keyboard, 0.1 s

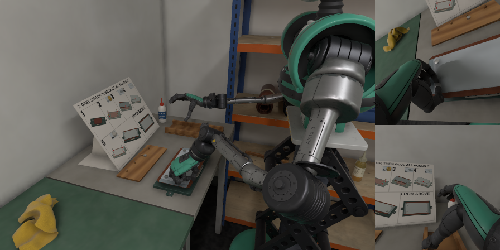R -54 455 1150, -79 58 -19, -56 -57 59, 96, tips 15 -23 117, 21 97 124, 4 111 124, -13 106 120, -28 114 95. L -17 554 710, 8 99 11, 100 -8 -2, 2, tips 17 -33 107, 19 -57 108, 6 -44 66, -10 -42 59, -22 -41 53. Base. Camera 579, 0 43 90, 100 1 0

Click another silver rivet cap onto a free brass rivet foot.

L> x2 thumb 1 1 0 middle 0 0 2 ring 0 1 1
